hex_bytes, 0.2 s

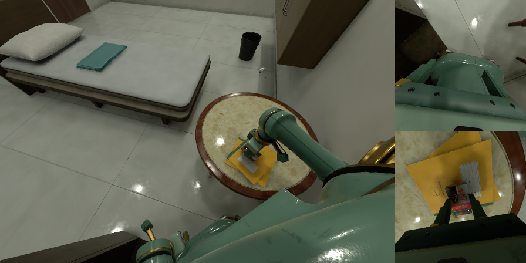R 226 517 222, 0 100 2, -78 1 -62, 42. L -96 613 -98, 1 100 0, 88 0 48, 110. Camera 1064, 0 85 52, 100 0 0

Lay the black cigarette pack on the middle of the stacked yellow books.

81283B7FC800800800A97800800800800800800000
